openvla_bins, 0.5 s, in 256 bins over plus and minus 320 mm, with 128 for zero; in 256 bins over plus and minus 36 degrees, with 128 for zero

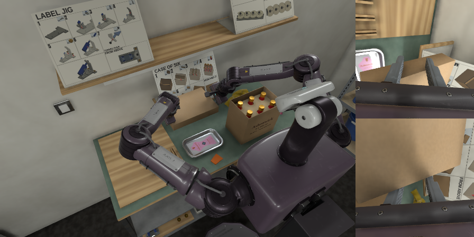R 200 -113 1288, -21 22 95, -40 -91 12, 40. L -69 -6 1208, -15 20 97, -40 -91 12, 40. Base. Camera 1214, -4 -66 -75

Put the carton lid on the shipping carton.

128 128 128 128 128 128 92 128 128 128 128 128 128 92 126 122 128
